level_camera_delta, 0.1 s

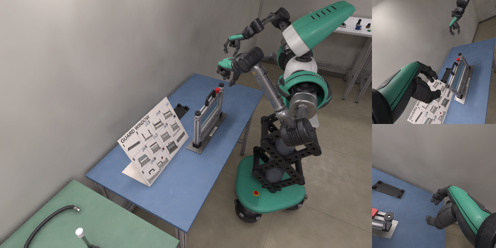R 267 603 1369, -17 99 0, -77 -13 63, 39, tips 15 20 124, 23 74 125, 6 73 125, -10 40 66, -21 39 60. L 170 487 838, -8 97 24, 29 25 -92, 28, tips 15 -26 125, 24 -69 126, 7 -68 125, -10 -41 65, -21 -39 59. Base. Camera 1791, -1 65 76, 100 1 0

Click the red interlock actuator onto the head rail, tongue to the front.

done
